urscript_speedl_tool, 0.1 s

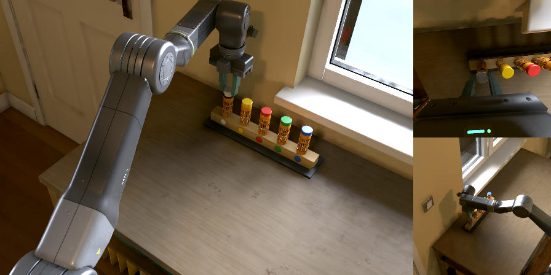R 86 801 1011, 0 100 0, 81 0 -59, 29. Base. Camera 940, 2 70 71, 100 -3 0

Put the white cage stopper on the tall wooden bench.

speedl(in_tool([-0.037, -0.002, -0.032, 0.00, 0.00, 0.00]), a=5)
rq_move(200)
set_base([0.000, 0.000, 0.00])
